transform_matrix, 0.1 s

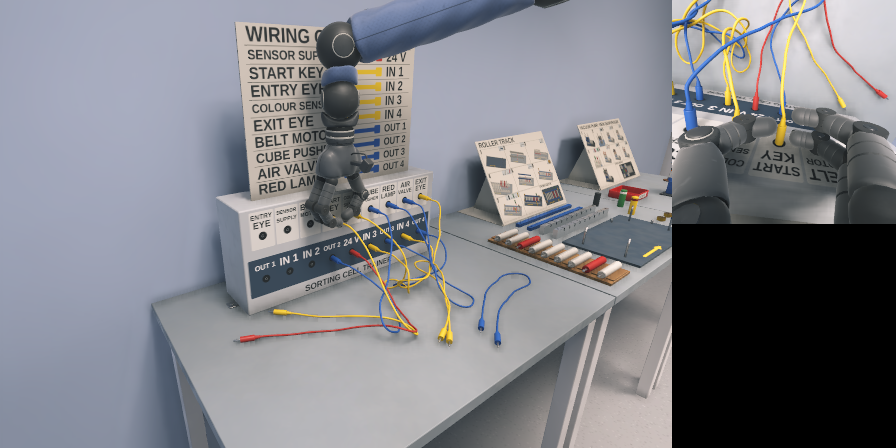R 803 -335 179, 2 -1 -100, 17 99 -1, 15, tips 0 -20 159, 15 18 160, -15 18 160. Base. Camera 294 329 493, 58 -74 -36, -79 -61 -1
matrix: -0.986 0.165 0.021 0.803 0.165 0.986 -0.011 -0.335 -0.022 -0.007 -1.000 0.179; gripper: 0.015; thumb: 0.000 -0.020 0.159; index: 0.015 0.018 0.160; middle: -0.015 0.018 0.160
base: 0.000 0.000 0.000

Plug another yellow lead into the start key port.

matrix: -0.987 0.160 0.020 0.802 0.160 0.987 -0.009 -0.323 -0.021 -0.006 -1.000 0.191; thumb: 0.000 -0.019 0.159; index: 0.015 0.017 0.160
